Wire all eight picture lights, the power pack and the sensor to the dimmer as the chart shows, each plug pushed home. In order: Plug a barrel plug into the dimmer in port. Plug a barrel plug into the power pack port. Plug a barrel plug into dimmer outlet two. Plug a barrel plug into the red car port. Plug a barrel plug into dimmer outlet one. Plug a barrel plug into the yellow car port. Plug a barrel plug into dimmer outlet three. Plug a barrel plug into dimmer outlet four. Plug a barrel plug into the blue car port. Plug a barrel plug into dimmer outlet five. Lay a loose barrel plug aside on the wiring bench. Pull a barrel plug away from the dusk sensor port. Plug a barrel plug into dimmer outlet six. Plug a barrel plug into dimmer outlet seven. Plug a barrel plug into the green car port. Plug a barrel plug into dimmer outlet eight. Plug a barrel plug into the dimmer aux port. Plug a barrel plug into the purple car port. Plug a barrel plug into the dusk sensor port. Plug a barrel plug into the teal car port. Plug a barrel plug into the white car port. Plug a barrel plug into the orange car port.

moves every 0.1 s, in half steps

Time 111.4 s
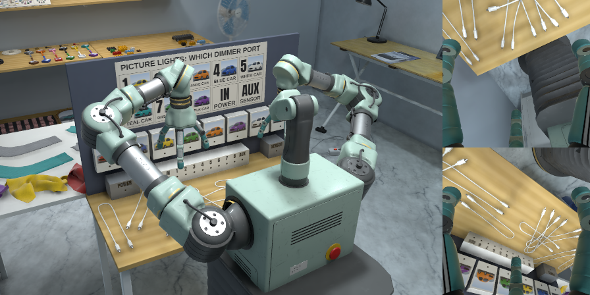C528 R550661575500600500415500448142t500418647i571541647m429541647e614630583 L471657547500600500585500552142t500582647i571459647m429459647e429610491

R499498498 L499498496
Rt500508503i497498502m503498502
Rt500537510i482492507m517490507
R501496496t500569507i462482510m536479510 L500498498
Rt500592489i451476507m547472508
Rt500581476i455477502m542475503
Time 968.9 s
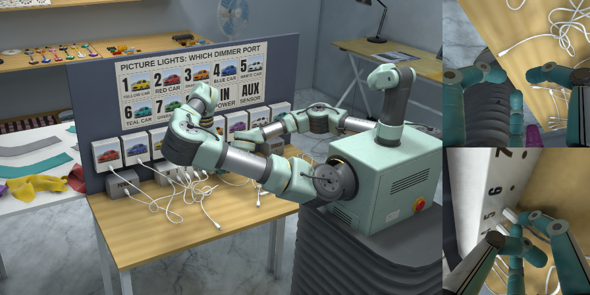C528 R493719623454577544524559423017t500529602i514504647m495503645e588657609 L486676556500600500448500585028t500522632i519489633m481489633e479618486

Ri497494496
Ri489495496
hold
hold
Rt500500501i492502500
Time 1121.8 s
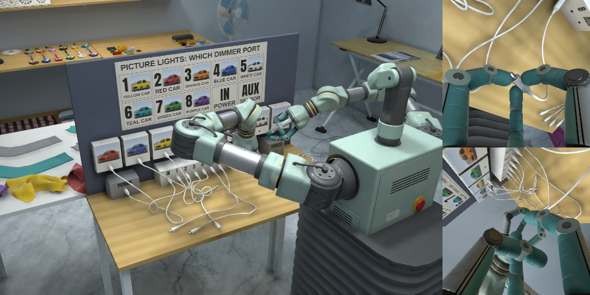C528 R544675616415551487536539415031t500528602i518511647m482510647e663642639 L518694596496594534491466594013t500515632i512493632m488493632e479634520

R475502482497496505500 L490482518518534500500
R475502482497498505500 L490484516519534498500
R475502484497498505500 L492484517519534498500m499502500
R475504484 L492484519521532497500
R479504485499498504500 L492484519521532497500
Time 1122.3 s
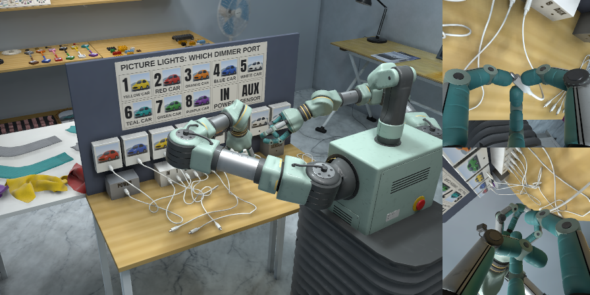C528 R538676612413547484536538415031t500528602i518511647m482510647e657645640 L516690601508588546515453587013t500515632i512493632m488493632e476638513

R485502486 L494484517522532495500
R492500492 L494486517520532492500
R497498495500500502500 L496488518521532490500
L495490519521532490500
L496490518523530491500
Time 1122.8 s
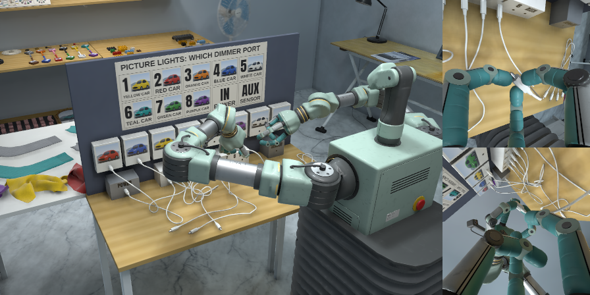C528 R535676611413546483536538415031t500528602i518511647m482510647e654647640 L515688605525579556532439572013t500515632i512493632m488493632e474644507

L496492516521526490500
L497494514516520491500
L500496508510512494500
hold
hold
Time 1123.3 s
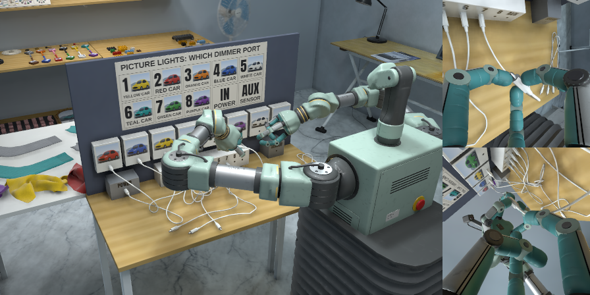C528 R535676611413545483536538415031t500528602i518511647m482510647e655647640 L514687608537571560538430560013t500515632i512493632m488493632e473649505

hold
hold
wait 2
L504498499e502492509
hold
hold
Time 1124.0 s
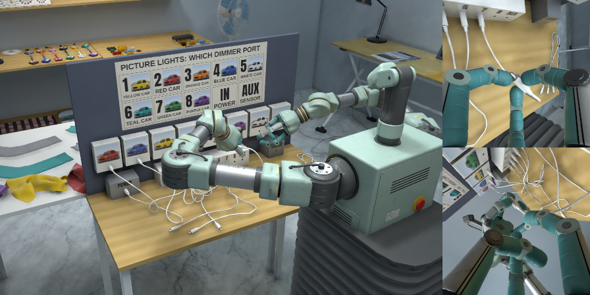C528 R535676611413545483536538415031t500528603i518511647m482510647e655647640 L515687608538571560538430560013t500515632i512493632m488493632e473648505

hold
hold
R493502494500498502500
R483506492501498502500
R471514491501496502500
R463516491503496503500
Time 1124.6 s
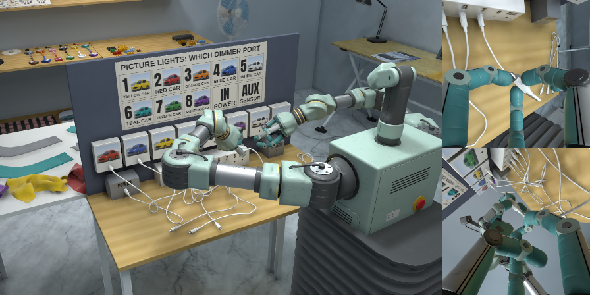C528 R532678610412545482537539416031t500528602i518511647m482510647e652649640 L515687608538571560538430560013t500515632i512493632m488493632e473648505

R457518490
R457518492501498502500e454516495
R456516494501500502500
R458518496
R462512497
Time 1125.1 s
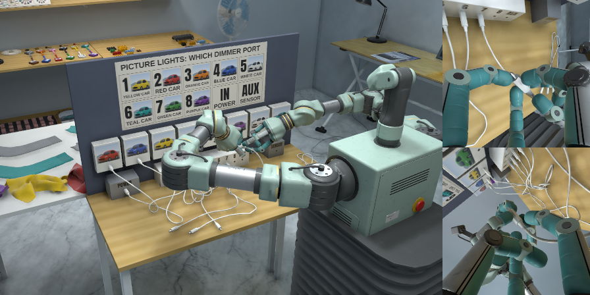C528 R521683609412544481538540417031t500528602i518511647m482510647e642653639 L515687608538571560538429560013t500515632i512493632m488493632e473648505

R471510500 L504496499
R484506498
hold
hold
hold
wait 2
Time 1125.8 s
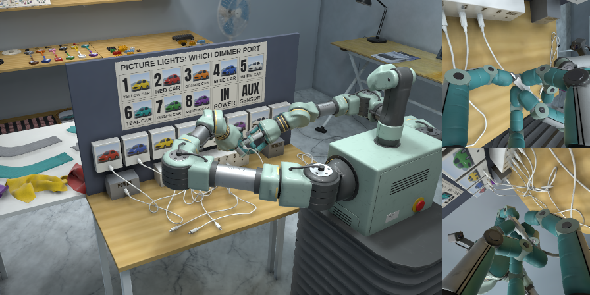C528 R518684609412544482537540416031t500528602i518511647m482510647e638654638 L515687608538571560538429560013t500515632i512493632m488493632e473648505

hold
R504496499
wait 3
R503496495
R506496493
Re498496500
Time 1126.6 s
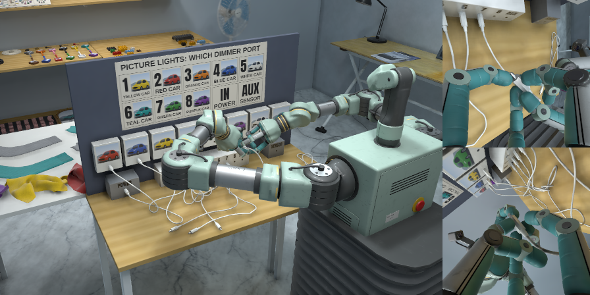C528 R518684608412544482537540416031t500528602i518511647m482510647e638654638 L515687608538571560538429560013t500515632i512493632m488493632e473648505

hold
hold
hold
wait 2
Ri495497501m505498501
hold
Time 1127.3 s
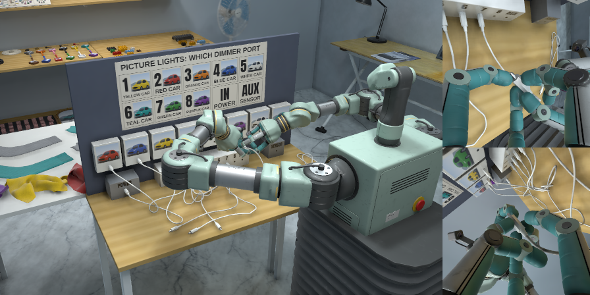C528 R518684608412544482537540416031t500528602i518510647m482510647e638654638 L515687608538571560538430560013t500515632i512493632m488493632e473648505

Rm505497501
Ri495497500m505497500
Ri495497500
Ri494497499m505497500
R502498499i494496499
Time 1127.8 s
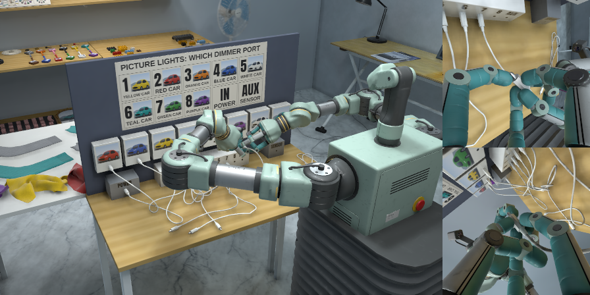C528 R518684608412544482537540416023t500528602i512507648m486508649e638653638 L515687608538571560538429560013t500515632i512493632m487493632e473648505

Ri493496498m505497500
Ri492496497m507496498
Ri490496495
Ri489496494
hold
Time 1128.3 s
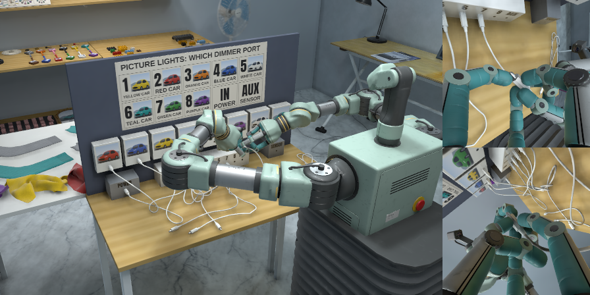C528 R518684608412544481538540416020t500528603i510505648m486506650e638654638 L515687608538571560538429560013t500515632i512493632m488493632e473648505

hold
Lt500498499i499502499m500501500
Lt500500501i499500500m501500500
Lt500502500i501499500m499499500
Lt500503500i502499500m497499500
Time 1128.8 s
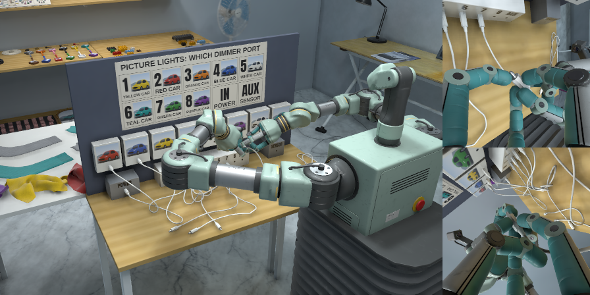C528 R518684608412544482537540416020t500528603i509504647m486506650e638654638 L515687608538571560538429560015t500517633i513492633m488493632e473648505

Lt500504499i504498499m495498500
Lt500505499i505497499m494497500
Lt500505500
Li503498500
Lt500500501
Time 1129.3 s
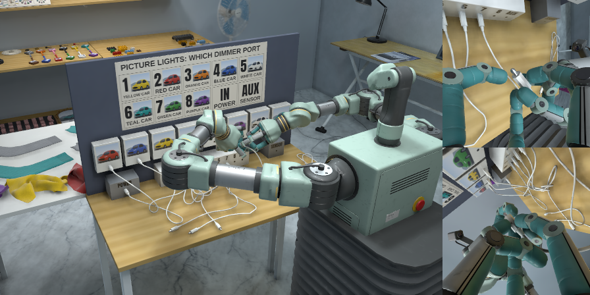C528 R518684608412544482537540416019t500528602i508502646m485506650e638654638 L515687608538571560538430560028t500523632i518489632m482490632e473648505

Li501500501
hold
hold
hold
hold
L495496503
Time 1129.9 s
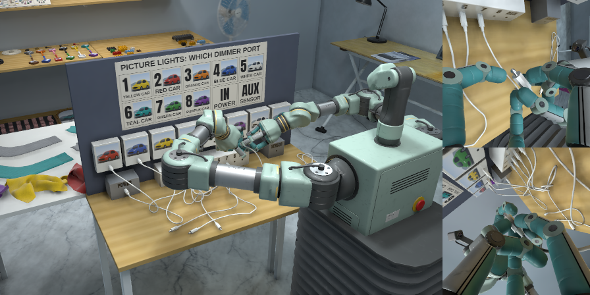C528 R518684608412544482537540416019t500528602i508502646m485506650e638654638 L515687608538571560538429560028t500522633i519489633m481490632e473648505

L488496507
L479496512
L473494512
L470488507
L471482501
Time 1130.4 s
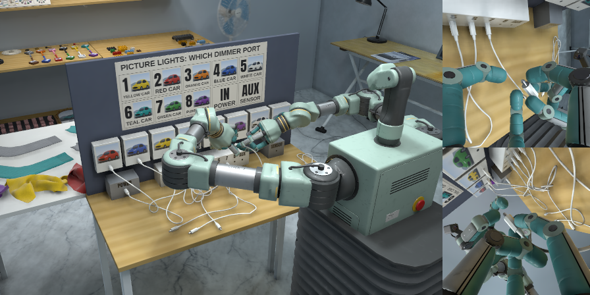C528 R518684608412544482537540416019t500528602i508502646m485506650e638654638 L509686610538571560538429560028t500522633i519489633m481490632e473648506

L473474492
L476472486
L480468481
L484470480
L490472481
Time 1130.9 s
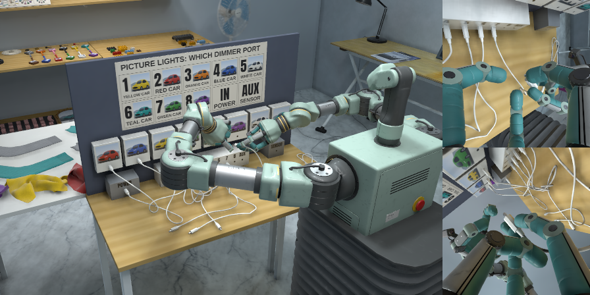C528 R518684608412544482537540416019t500528602i508502646m485506650e638654638 L503680607538571560538429560028t500522633i519489633m481490632e473646503

L496478483
L500484490
hold
hold
hold
hold
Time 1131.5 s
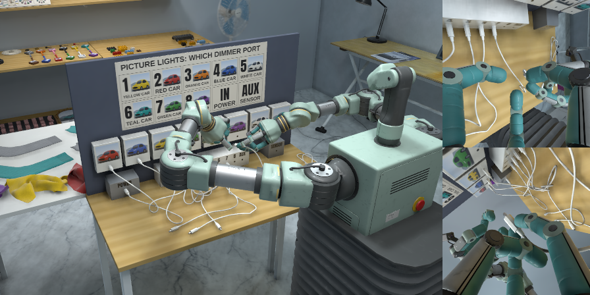C528 R518684608412544482537540416019t500528602i508502646m485506650e638654638 L503678606538571560538429560028t500522633i519489633m481490632e473645501

L497496485495494503500
L490496471490486506500
L482494453484478509500
L478494444481472510500
L473492438479468512500
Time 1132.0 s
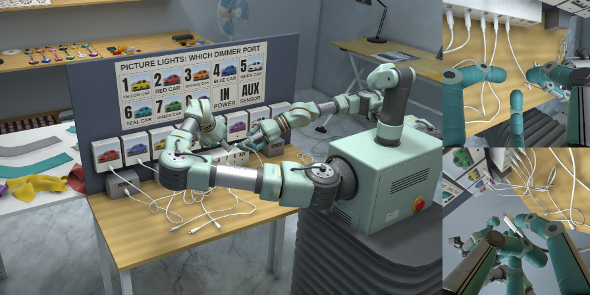C528 R518684608412544482537540416019t500528602i508502646m485506650e638654638 L499678599528577557533436570028t500522633i519489633m481490632e473642496

R500498498 L471492438477468511500
R490498498502504499500 L471492440475468509500
R478498499507510497500 L471494440476468507500
R462498497512518494500 L471494440476468507500
R451500499514522491500 L471494440476468505500
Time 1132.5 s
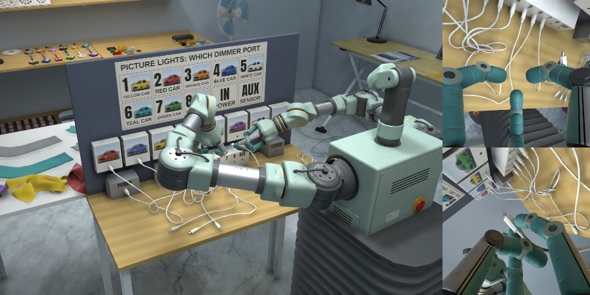C528 R514684608412546488534543416019t500528602i508502646m485506650e633654637 L492677585509588547517452586028t500522633i519489633m481490632e474637488

R447502500515524489500 L471492440474468504500e505474487
R446502504515524489500 L471494440475468502500
R446504504515524489500e421478469 L471494440475468502500
R445504506515524489500 L471494440473468500500
R447504506515524489500 L471494440474468498500
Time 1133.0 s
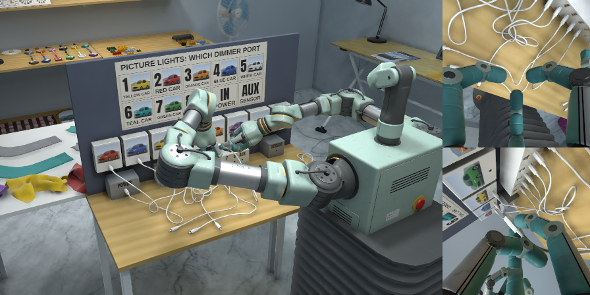C528 R503686609415553507524549416019t500528602i508501646m485506650e616650631 L485677572499595532497468595028t500522633i519489633m481490632e475632484

R447508506515524489500 L469496437474468498500
R449506507513524487500 L469494437476468497500
R452508505513524487500e419472442 L469494437476468497500
R454508506511526486500 L469494439477468495500e504494491
R454512506511526486500 L471496440477470493500
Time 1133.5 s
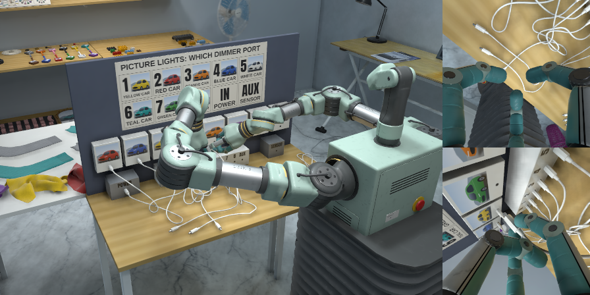C528 R489689612425559530513557419019t500528602i508501646m485506650e599645620 L476677556496599511469488594028t500522633i519489633m481490632e476631480

R450510511511524486500 L473492449479474493500
R451518515511522486500 L479496456483478494500
R457524525509516490500 L487496475
R464526533506510493500 L496496489494494499500
R475528535
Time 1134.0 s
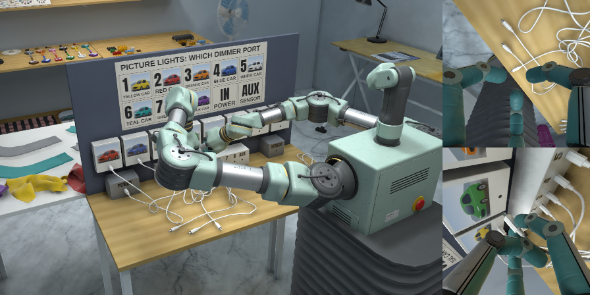C528 R478694617437563545506562421019t500528602i508501646m485506650e585645605 L472676547500600500455500589028t500522633i519489633m481490632e476630478

R485524529500502500500
R494514517
hold
hold
hold
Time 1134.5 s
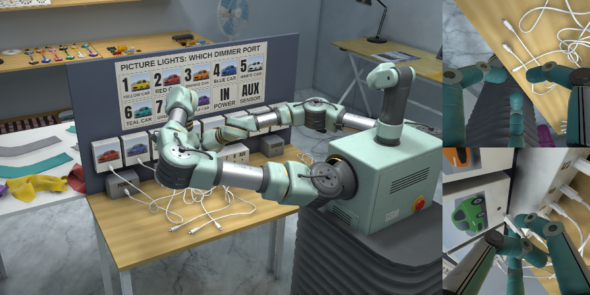C528 R476697621437563545506562421019t500528602i508501646m485506650e583649603 L472676547500600499455501589028t500522633i519489633m481490632e476629478

hold
hold
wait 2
R501496502500502500500
R501496506
R499496506500502500500
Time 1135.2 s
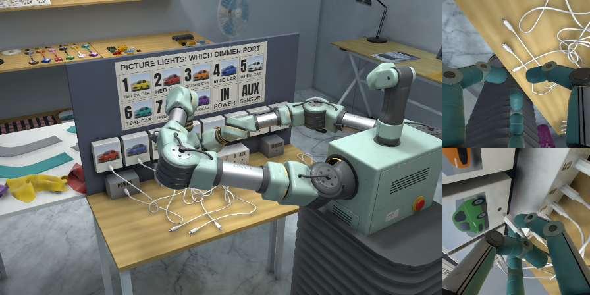C528 R476697621438564546505562421019t500528602i508501646m485506650e582650603 L472676547500600499455501589028t500522633i519489633m481490632e476629478

R501496506500502500500
hold
hold
hold
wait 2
R501496502
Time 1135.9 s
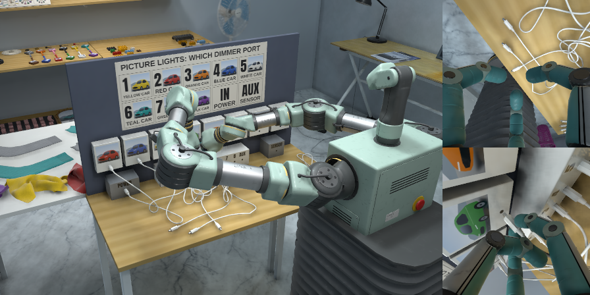C528 R475697622438564546505561421019t500528602i508501646m485506650e582650602 L472676547500600499455501589028t500522633i519489633m481490632e476629478

R499496506
R499496506
R499498506
hold
R503496507
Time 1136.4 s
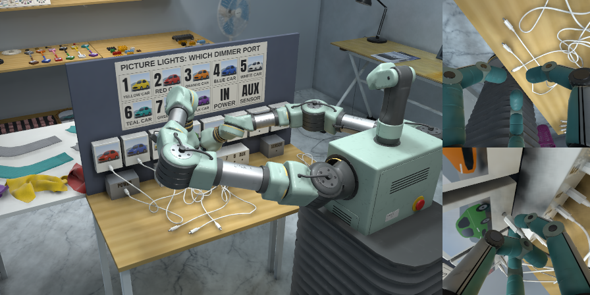C528 R474697624438564546505561421019t500528602i507502646m485506650e581651601 L472676547500600499455501589028t500522633i519489633m481490632e476629478

R503496507
R500496508
R500496508
R502496511
hold
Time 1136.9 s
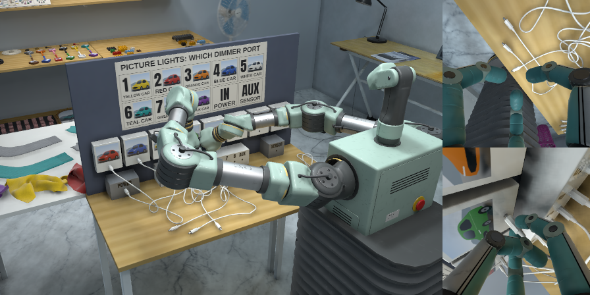C528 R474697624438564546505561421020t500528602i507503646m484507651e581651600 L472676547500600499455501589028t500522633i519489633m481490632e476629478

hold
hold
R503494507
R504492509
hold
